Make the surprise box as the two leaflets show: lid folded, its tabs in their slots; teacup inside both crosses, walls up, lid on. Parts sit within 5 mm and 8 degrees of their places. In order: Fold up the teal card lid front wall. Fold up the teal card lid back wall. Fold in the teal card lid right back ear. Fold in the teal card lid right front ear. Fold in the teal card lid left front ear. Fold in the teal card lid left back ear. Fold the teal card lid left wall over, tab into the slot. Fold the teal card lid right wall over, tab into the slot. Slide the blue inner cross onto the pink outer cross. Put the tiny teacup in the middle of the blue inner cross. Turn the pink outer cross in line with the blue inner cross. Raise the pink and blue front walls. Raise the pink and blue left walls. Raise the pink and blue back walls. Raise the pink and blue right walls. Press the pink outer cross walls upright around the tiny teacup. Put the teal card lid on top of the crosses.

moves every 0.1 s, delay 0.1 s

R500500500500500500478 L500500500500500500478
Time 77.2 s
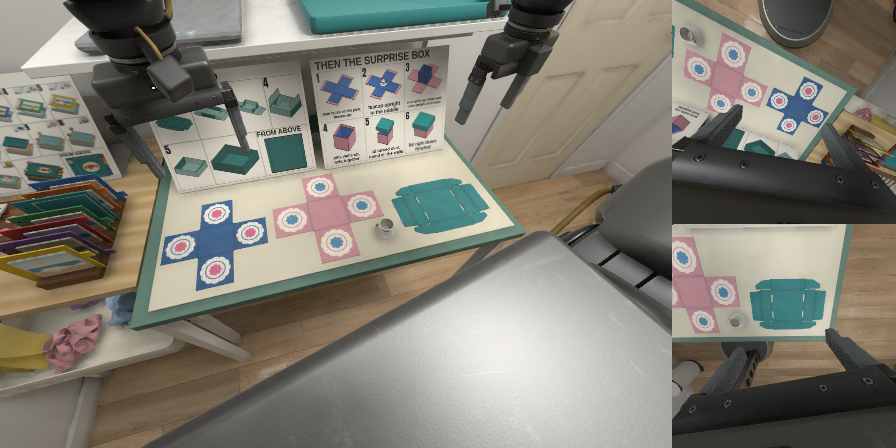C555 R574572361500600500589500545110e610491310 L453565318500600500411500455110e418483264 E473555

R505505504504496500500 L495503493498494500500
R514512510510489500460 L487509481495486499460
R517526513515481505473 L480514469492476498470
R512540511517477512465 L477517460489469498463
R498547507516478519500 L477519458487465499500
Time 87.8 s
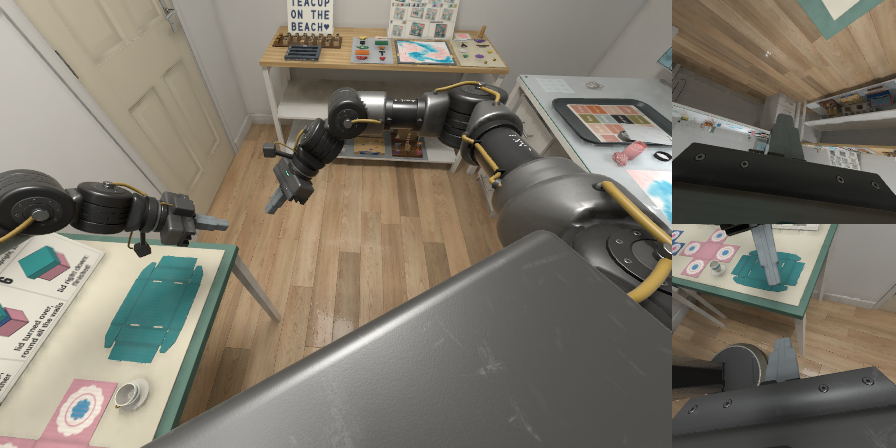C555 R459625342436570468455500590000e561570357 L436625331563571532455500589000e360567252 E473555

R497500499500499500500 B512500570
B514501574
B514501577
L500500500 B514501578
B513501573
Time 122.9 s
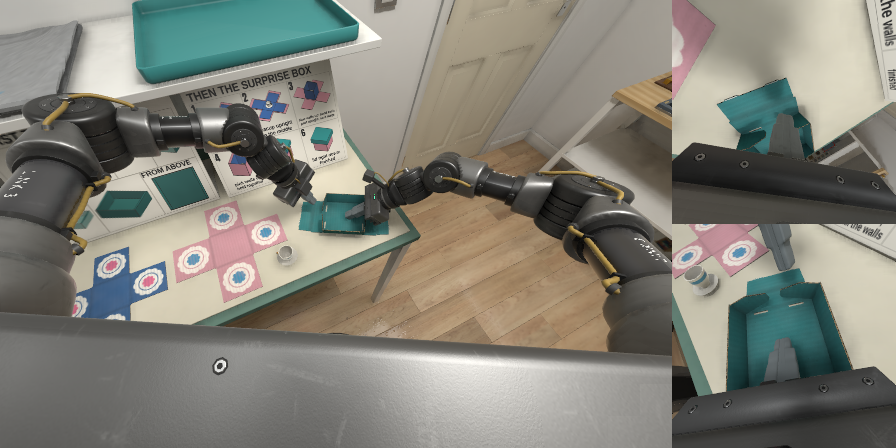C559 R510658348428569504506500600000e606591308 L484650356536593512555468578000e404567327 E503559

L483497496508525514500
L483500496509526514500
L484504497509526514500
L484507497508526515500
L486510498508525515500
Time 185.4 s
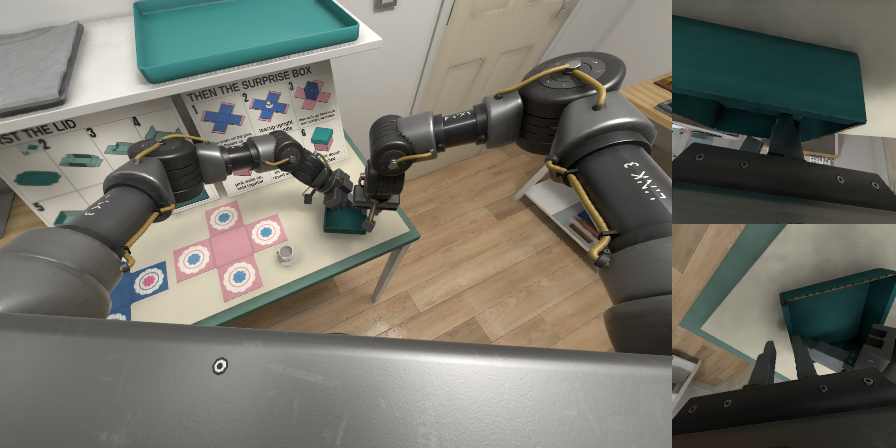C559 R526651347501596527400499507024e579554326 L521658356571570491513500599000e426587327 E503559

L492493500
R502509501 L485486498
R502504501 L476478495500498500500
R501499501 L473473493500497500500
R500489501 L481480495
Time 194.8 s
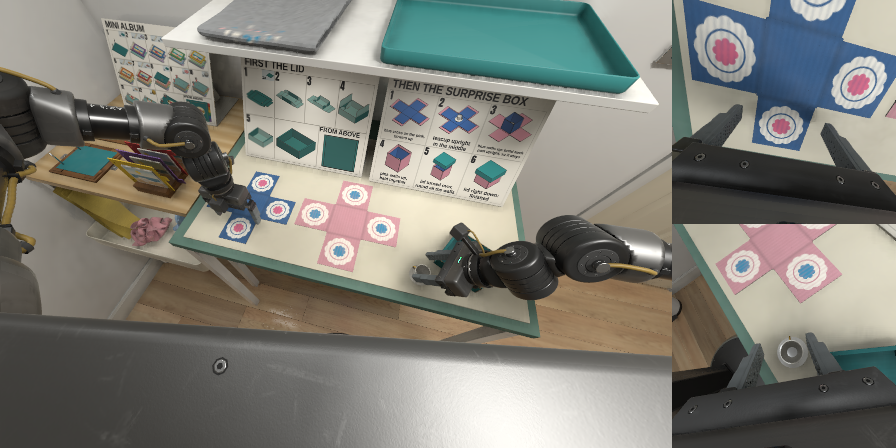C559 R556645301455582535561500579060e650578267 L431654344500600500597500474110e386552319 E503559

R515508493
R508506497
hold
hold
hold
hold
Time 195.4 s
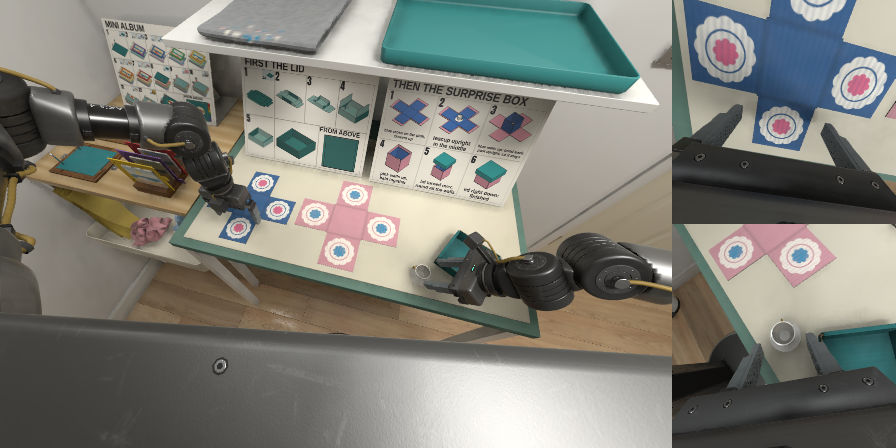C559 R561647299455582535561500579060e653577260 L431654344500600500597500474110e387552319 E503559

hold
R495510505 L500508499
R489520509500501500494 L499515499501500500494
R487524510 L499516499
R490519508 L500510500
R494511504 L500505499
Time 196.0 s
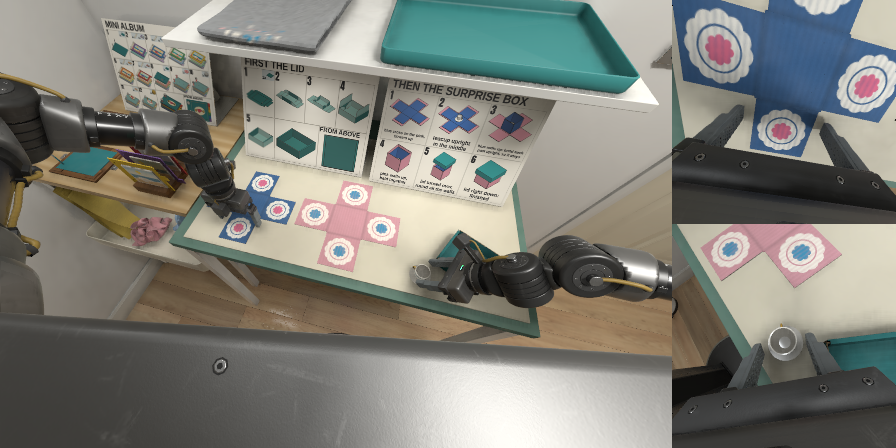C559 R557655302455582535562500579054e650585263 L431659344500600500597500474104e387556319 E503559

hold
hold
R501500500500500500473 L500500500500500500478
R500500500
hold
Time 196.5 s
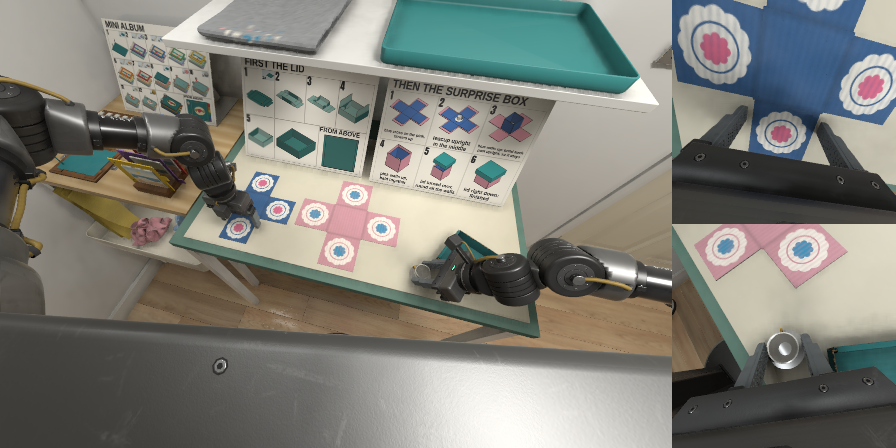C559 R556657303455582535562500579037e649586264 L431660344500600500597500474086e387556319 E503559

hold
hold
L500500500500500500496
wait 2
R500494500 L500497500
R500488502500499500500 L503494500
R501483513500495500500 L519492497
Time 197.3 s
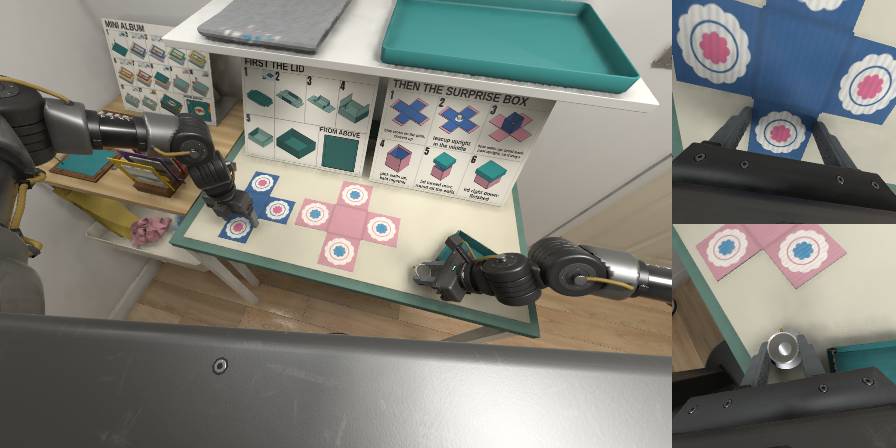C559 R556654303455582535561500579036e649584265 L431659344500600500597500474085e387555319 E503559

R502483525500490500500 L537494493
R503488535500488500500e497482521 L548497491e535500519
R504493540500487500500 L551499490
R504497541500487500500 L550499490
R504499540500487500500 L549499489
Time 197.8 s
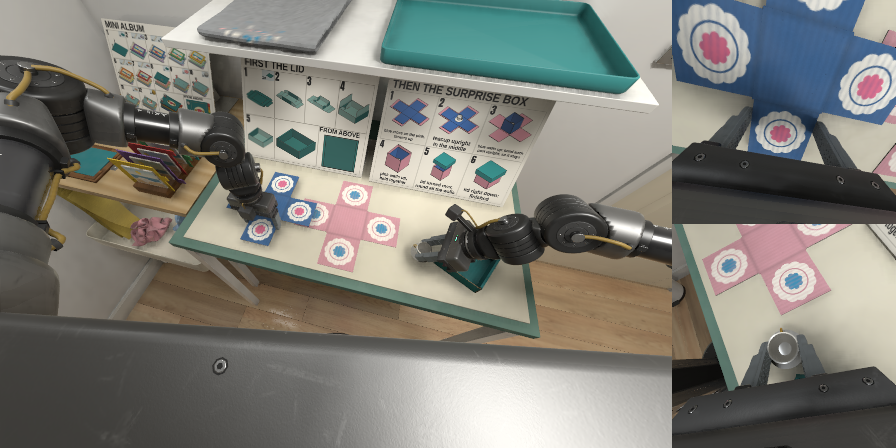C559 R557649320448582525544500590036e647577274 L453657340500600500597500474085e403556327 E503559

R504501540500488500500 L548500490
R504503541500488500500 L549501490
R503503534500490500500 L551501490
R503502525500493500500 L551500490e550502508
R502501513501496499500e494496510 L551500489
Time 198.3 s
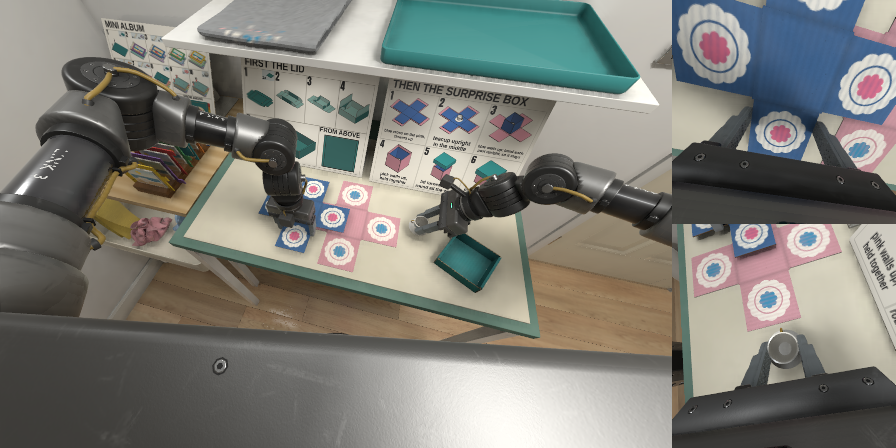C559 R559650337444582515527501596036e640577285 L479657334500600500597500474085e426558332 E503559

R501500504 L550500489
L549500489
L547500490
L539500491
L527500492
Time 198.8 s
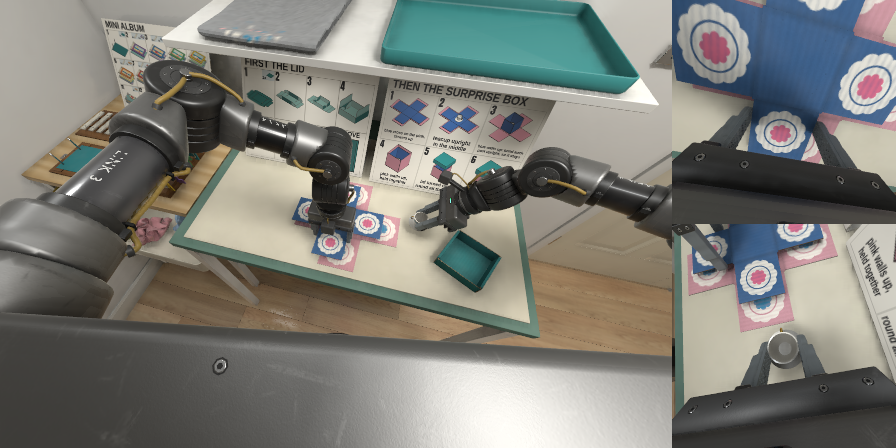C559 R559650339445582515525500597036e639576286 L502658329500600500597500474085e449561332 E503559

L515499495
hold
hold
R499500500
hold
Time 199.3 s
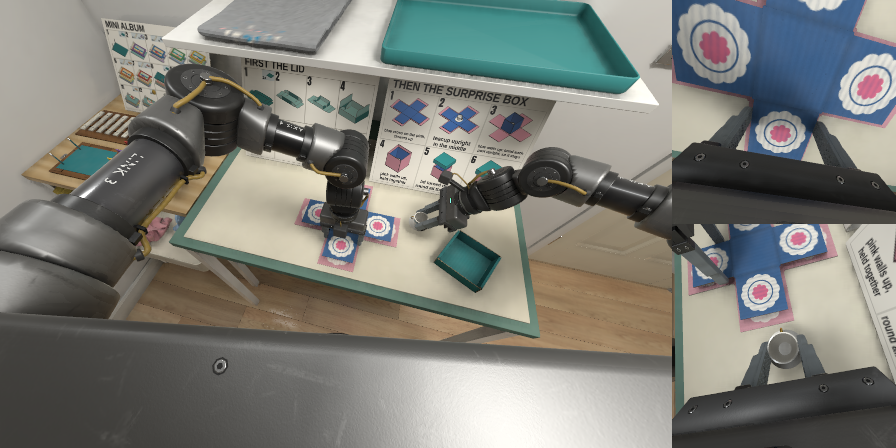C559 R559650339445582515525500597036e640576286 L506658328500600500597500474085e452561331 E503559

L500500500
hold
L499503500
L499505501
L499504501500499500500
L499502501500499500517
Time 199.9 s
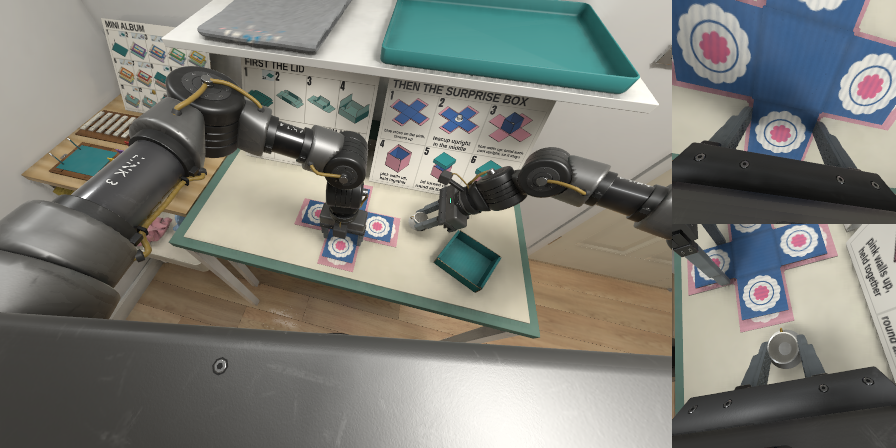C559 R559650339445582515525500597036e639576287 L506659329500600500597500475085e452562331 E503559

hold
hold
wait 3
L500499499
L500494499500500500505
L498488500499498499476
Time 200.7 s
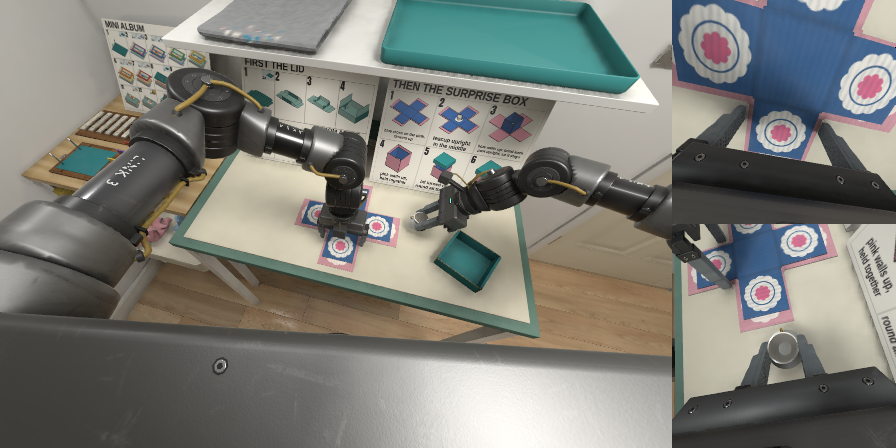C559 R559650339445582515525500597036e639576287 L506659329500600500597500475102e452562331 E503559

L490489502495485497500
L482493504491471494460
L477496505489464492460
R496499501 L476496505489463491460
R481499502 L476497503488462491460
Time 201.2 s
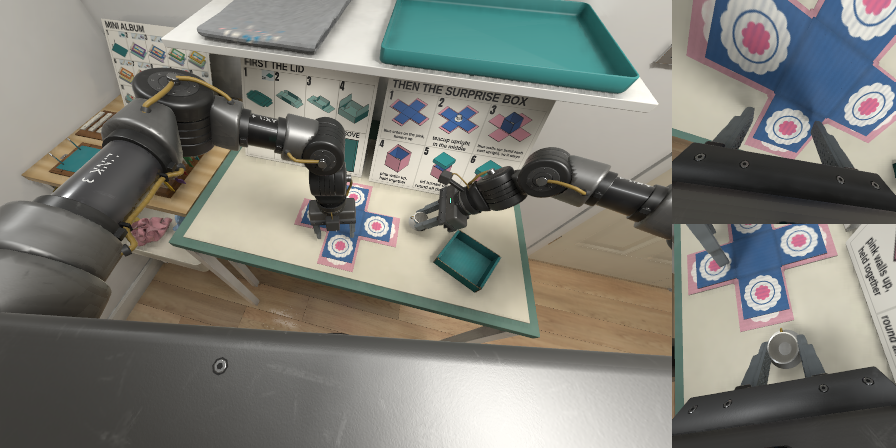C559 R559650339445582515525500597036e639576287 L499655330511599490598491515066e432565332 E503559

R465498503 L477497503488462491460
R455498504 L478498505488462491460e445514487
R454498506 L477498507489463491470
R454499506 L477499507489463491500
R455499505 L477500507489463491500
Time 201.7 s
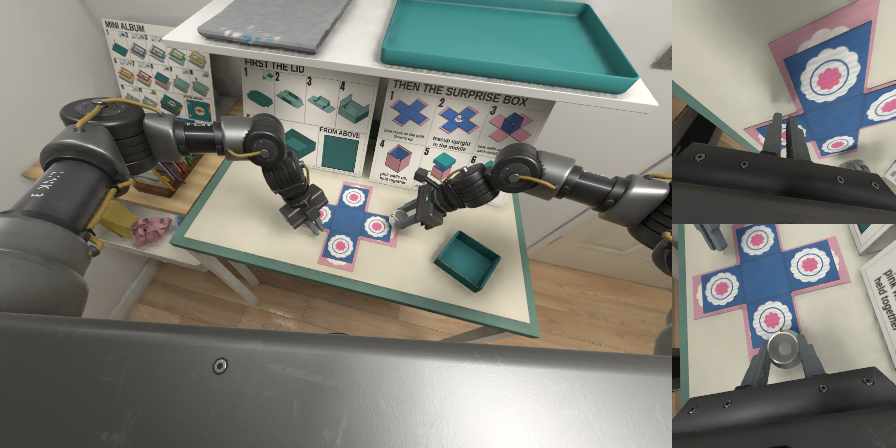C559 R540650341445582515525500597036e627580298 L487654333535593486565487575000e405573325 E503559

R456500504 L478502507488462491500
R455501504e467506522 L478504507488463492500
R455503504e465505521 L484507505491470493500
R457504505 L490508504494478495500
R467508504 L497505502497488497500
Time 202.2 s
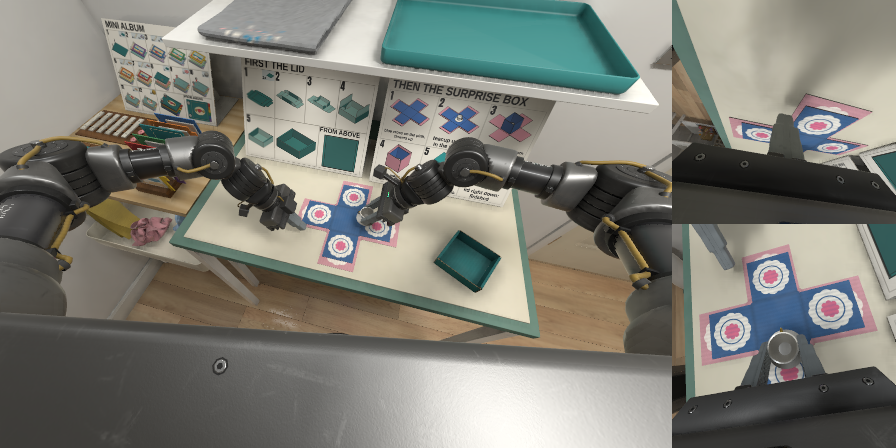C559 R517651343445582515525500597036e610584309 L478656336553585497509498600000e386581313 E503559

R478511502
R489508500 L501500500
hold
hold
L505497504500503505540
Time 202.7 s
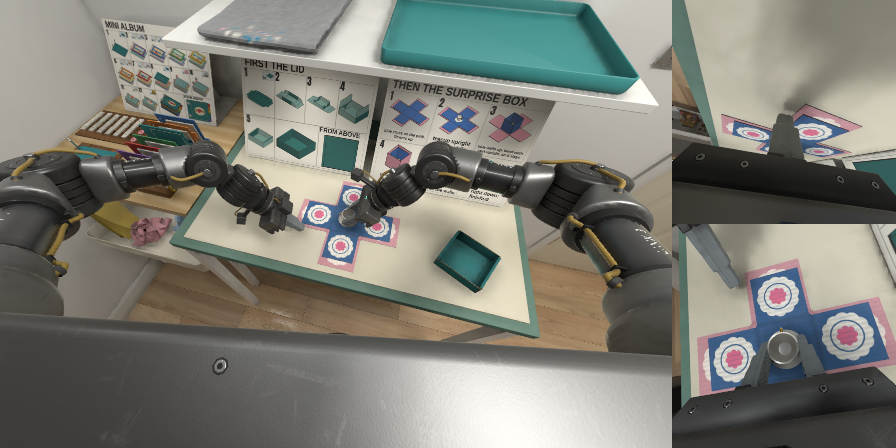C559 R509654344445582515525500597036e604586311 L477657336555584499502500600000e385582312 E503559

L511495510501506511540
L516495514502507514540
L517497515502507514540
L516498516502507514540
L514499516502507514540
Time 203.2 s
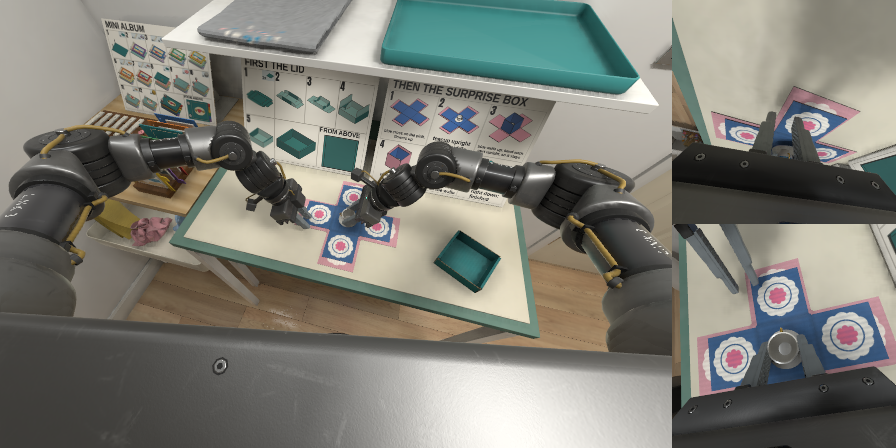C559 R509654344445582515525500597036e604586311 L482655341540592496511499599031e399577322 E503559

L513501516502507514540
L513504515502507514540e549485515
L511506512502506511536e542488511
L508507508502504508500e531494506
L503508504501502505500
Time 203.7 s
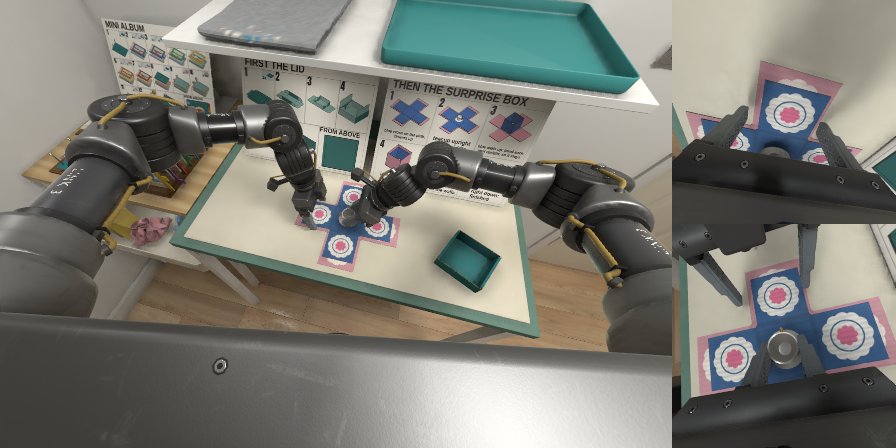C559 R509654344445582515525500597036e604586311 L489656349518598496523500597103e423569330 E503559

L500507501
L499506500
L500504500
hold
L500501499
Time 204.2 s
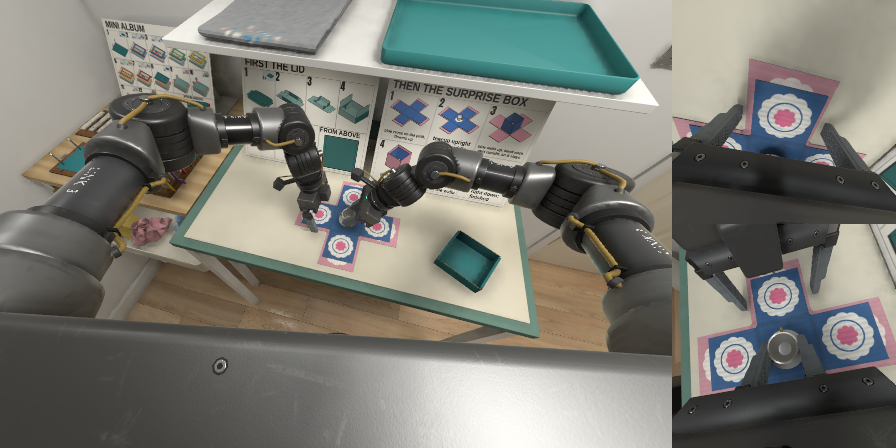C559 R509654344445582515525500597036e604586311 L490660350513599496525500597110e428570331 E503559

L500500499500500500474
hold
L500500500
hold
hold
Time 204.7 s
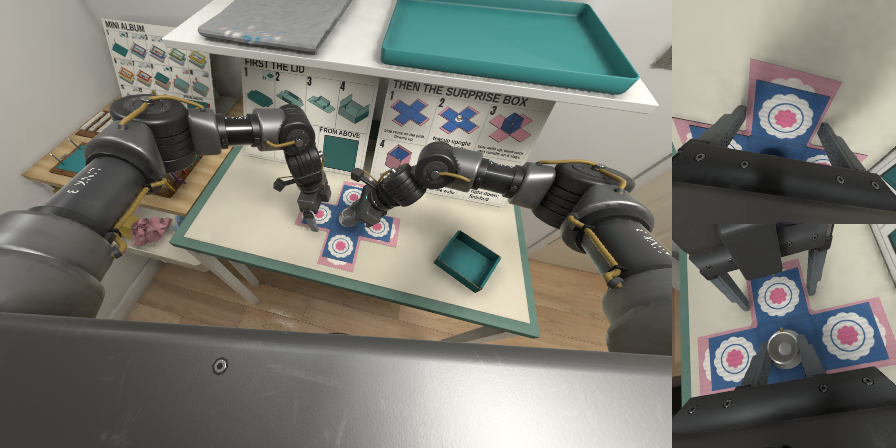C559 R509654344445582515525500597036e604586311 L490660350513599496525500597099e428571331 E503559

hold
hold
L500500499
L500500497
hold
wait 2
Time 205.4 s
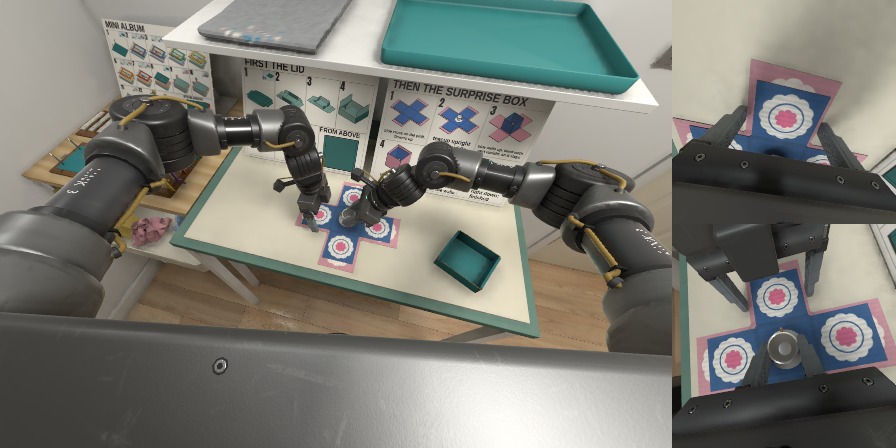C559 R509654344445582515525500597036e604586311 L490660349513599496525500597099e428571331 E503559

L500500500500501500514
L500500500500501500510
L500500500500500500500
hold
L500499500
L499498501
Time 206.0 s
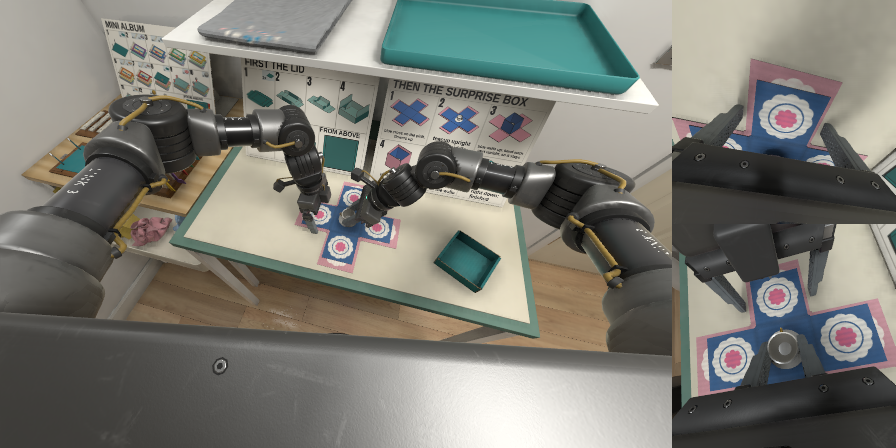C559 R509654344445582515525500597036e604586311 L490660349513599496525500597109e428571331 E503559

L499497502
L500497501
hold
hold
L500500500
hold
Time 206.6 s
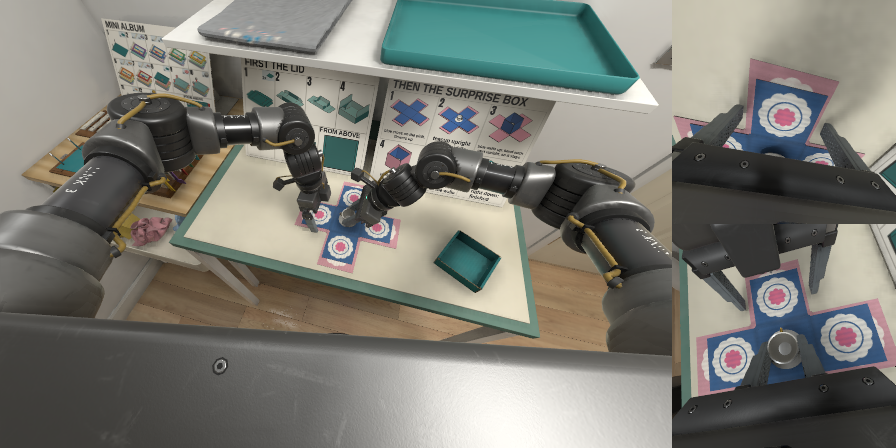C559 R509654344445582515525500597036e604586311 L490659350513599496525500597109e428570331 E503559

L500500500500500500484
hold
hold
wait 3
L499501500
L499502500
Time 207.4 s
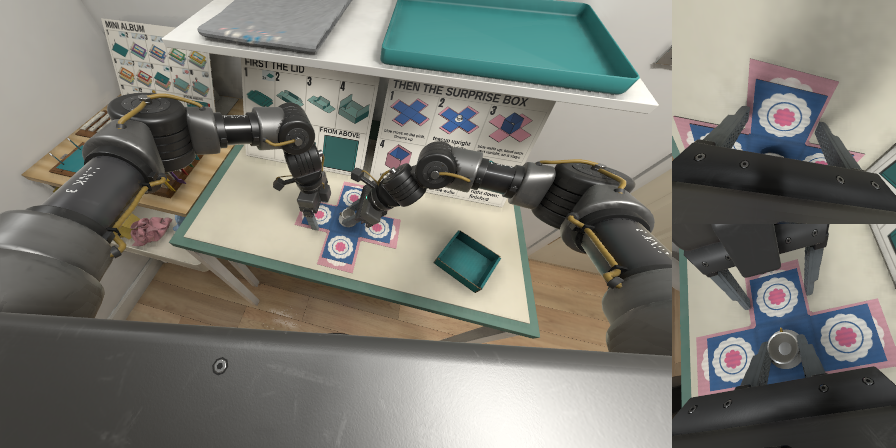C559 R509654344445582515525500597036e604586311 L490659350513599496525500597093e428570331 E503559

L499502500
hold
L500500500500500500491
hold
hold
L500500499500500500497
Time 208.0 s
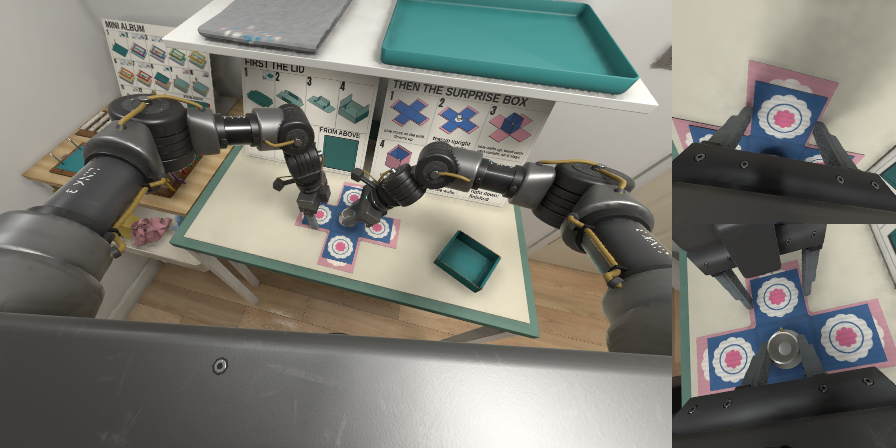C559 R509654344445582515525500597036e604586311 L490659350513599496525500597086e428570331 E503559

hold
hold
hold
L499499499500501500500
L499499498
hold
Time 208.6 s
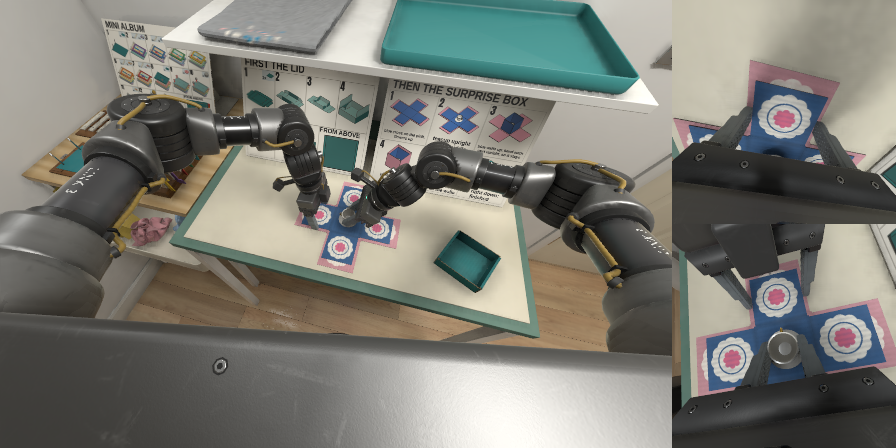C559 R509654344445582515525500597036e604586311 L489659349513599496526500597085e427570331 E503559

L500500499
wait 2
L501500500
L501500499500500500515
L501500499
hold
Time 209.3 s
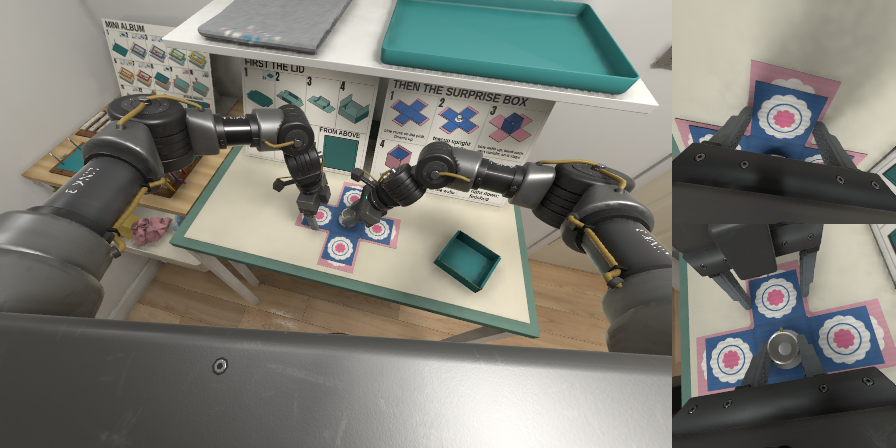C559 R509654344445582515525500597036e604586311 L490659349513599496526500597085e427570331 E503559

hold
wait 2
L500498500
L500492500
L499486499500499499475
L495484495499497494500
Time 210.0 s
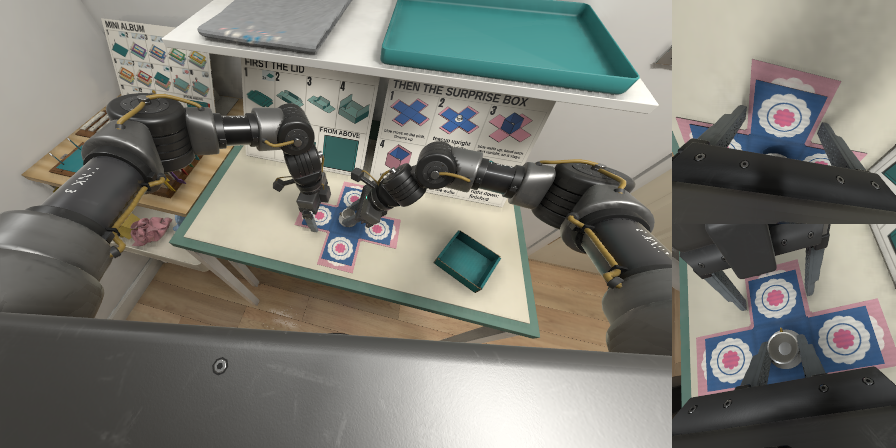C559 R509654344445582515525500597036e604586311 L490657349513599496526500597100e427569331 E503559

L491486490498495490460
L485491486498493487460
L483496484498493486460
R499502499500501500500 L483500483498493486462
R499504498 L484501483498493486460
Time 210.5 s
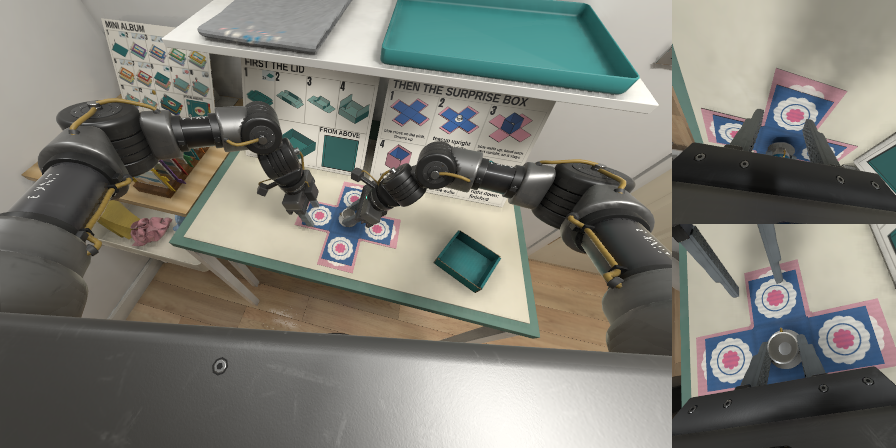C559 R509654344445582515525500597036e604586311 L484653343532595496516499599042e404573325 E503559

R499505498 L486503484498493486466
R500504499 L487506485497493486500
L490509489498494489500
R500500500500500500518 L494509493499496492500
L499505497499498495500
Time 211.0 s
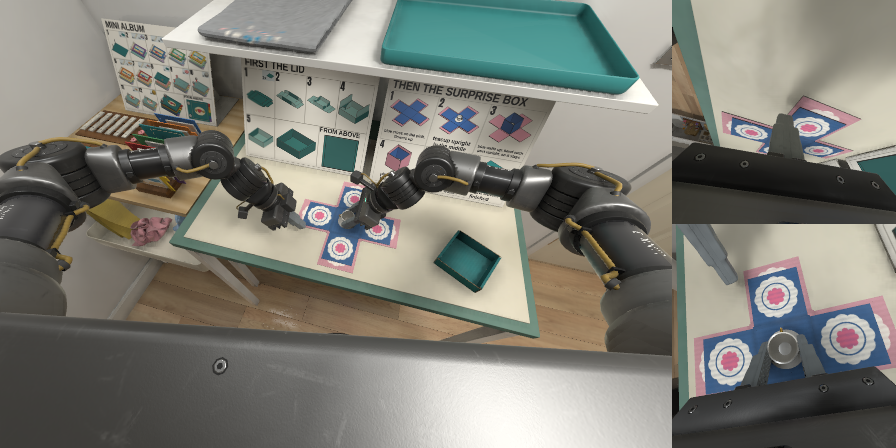C559 R509656344445582515526500597036e604588310 L478655336552585498504500600000e386581313 E503559

L500502499
hold
hold
hold
hold
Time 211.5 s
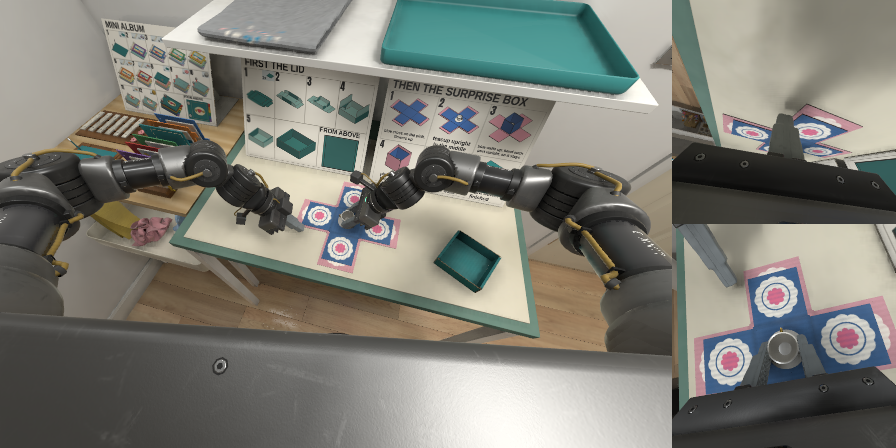C559 R509656344445582515526500597043e604588310 L477656336555584498503500600000e385582312 E503559

hold
hold
hold
R504487499
R511475499500500500488
R525471503500497500500
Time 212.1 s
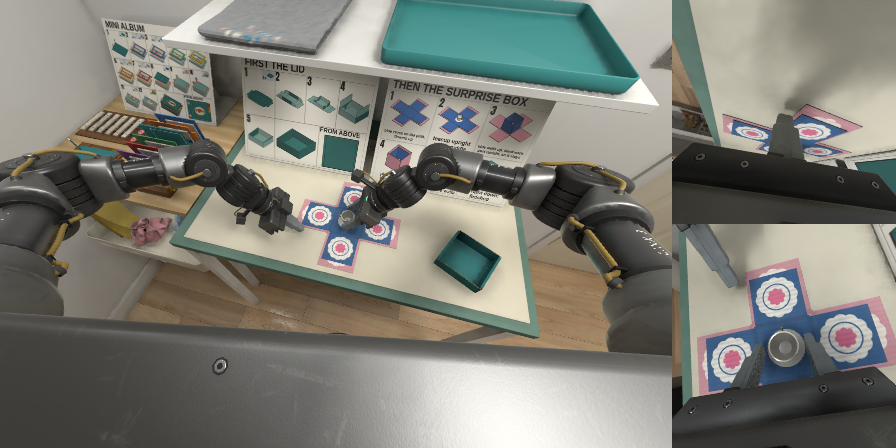C559 R511651344445582515526500597054e606585310 L477656336555584498503501600000e385582312 E503559

R540478507499493499474
R550491511499491499500e529479491
R554503513499490499481
R552514513500490499500
R545519513500491499485
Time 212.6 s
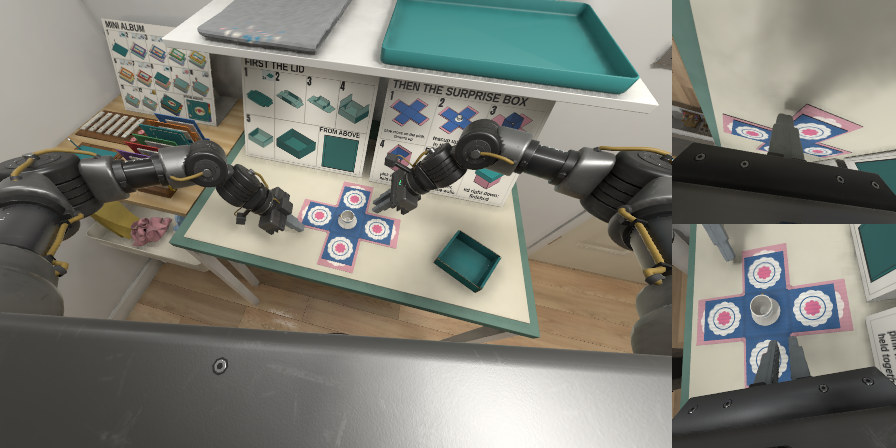C559 R534648349444583507512500599014e619576306 L477656336555584498503500600000e385582312 E503559

R533523509500493498500 L500500500
R521523506500495498500
R508515502500497499500
R502506501
R500500500
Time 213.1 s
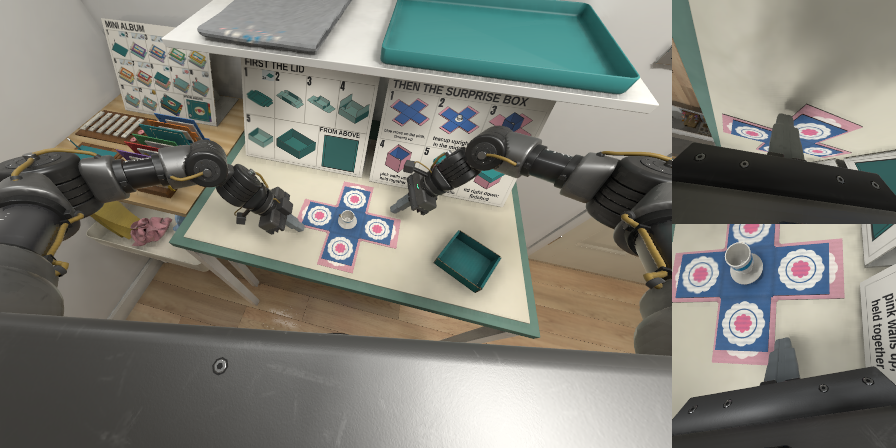C559 R544656352445584502504500600000e619578305 L477656336555584498503501600000e385582312 E503559

R500500499500500500500
hold
hold
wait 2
R499499501
hold
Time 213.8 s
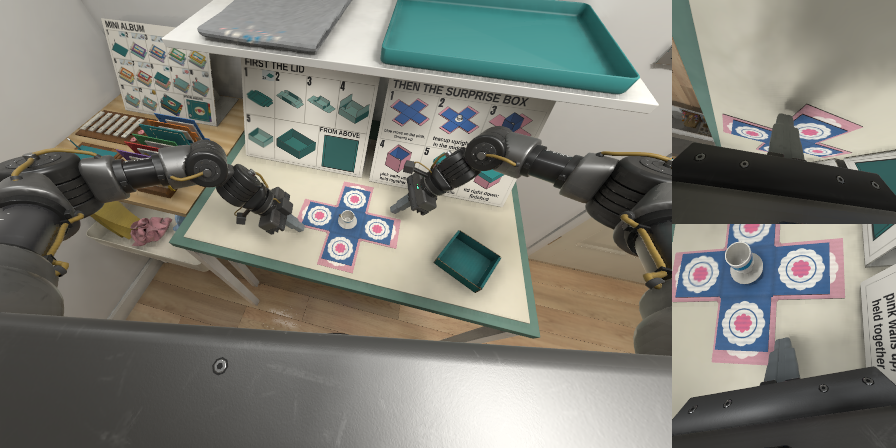C559 R544656352445584502504500600000e619578305 L477656336555584498503500600000e385582312 E503559

hold
hold
R499505499 L500505500
R499509498 L500509501
R498509496 L501508503
R498505494 L501504506
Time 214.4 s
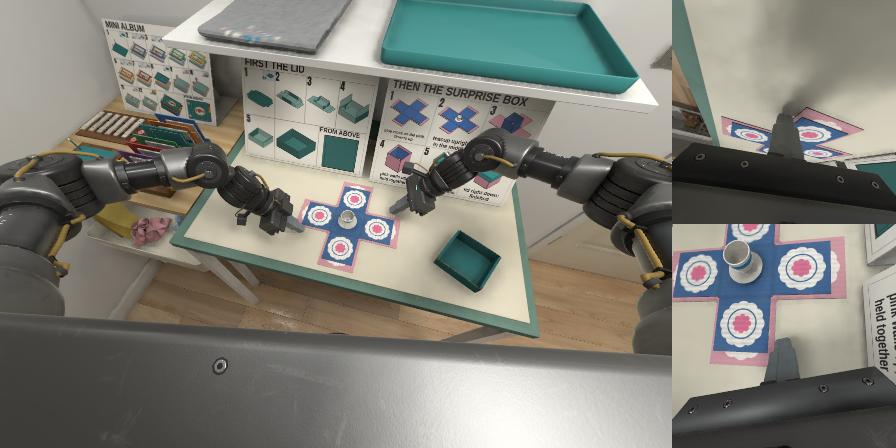C559 R544658351445584502504500600000e619580305 L477659336555584498503501600000e386583312 E503559

R498502488500503500500 L500501512501503500500
R499501481500506500500 L499500518501506500500
R500501478499508500500 L500500523501508500500
R499501479499508500500 L502501521500509500500
R497500479500508500500e513503488 L502502520500508501500
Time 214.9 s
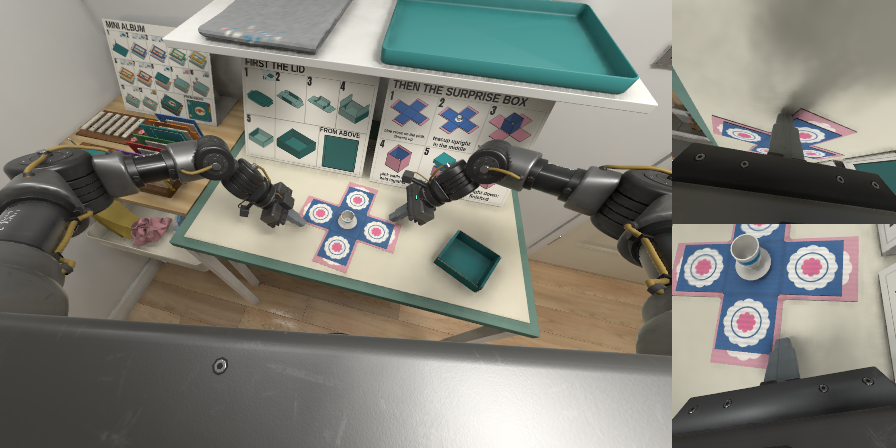C559 R543659344446584506512500599000e625582299 L477659343555584493512500599000e391581316 E503559

R496501480500508500500 L503503520500508501500e522492515
R496502480500508500500 L504502519500508500500e523490516
R496502482499508500500 L506502520500508500500e524492514
R495503482499508500500 L507502519500508500500
R494502483500508500500 L507501517500507501500
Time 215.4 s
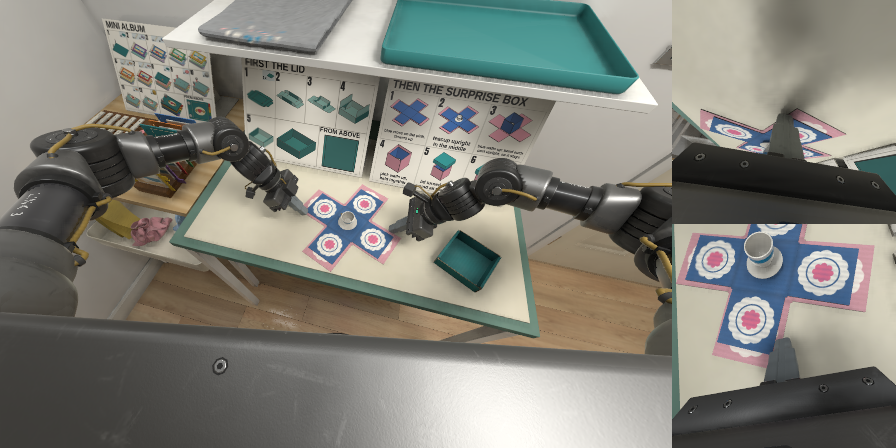C559 R541658335448584514526500597000e630584294 L479658353553584485526500596000e402577324 E503559

R496501489 L504500511501504501500
R496498497499500501500 L501498502501504500500
R486488509500494503500 L498493492504512501500
R470479518501489505500 L498489485508523501500
R460481525502486506500 L498490480510529502500
